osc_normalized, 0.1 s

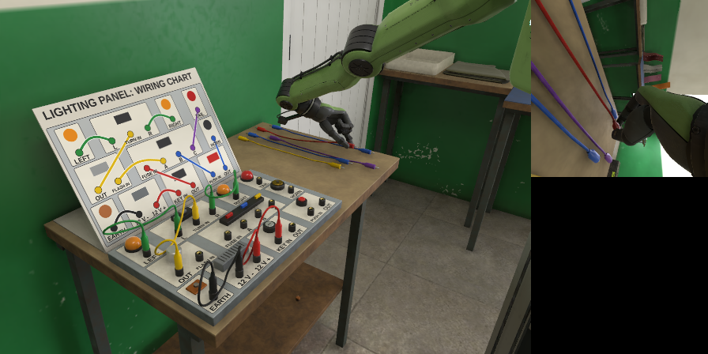R 186 -590 862, -52 52 -67, -71 -70 1, 0, tips 15 37 124, 16 59 126, 7 45 62, -10 43 55. Camera 512 490 1332, -7 -88 -47, -100 8 1

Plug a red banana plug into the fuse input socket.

[0.001, 0.000, 0.049, 0.000, 0.000, 0.000, 1.00, 0.000, 0.000, 0.000, 0.000, 0.000, 0.000, 0.000, 0.000, 0.000, 0.000, 0.000, 0.000]
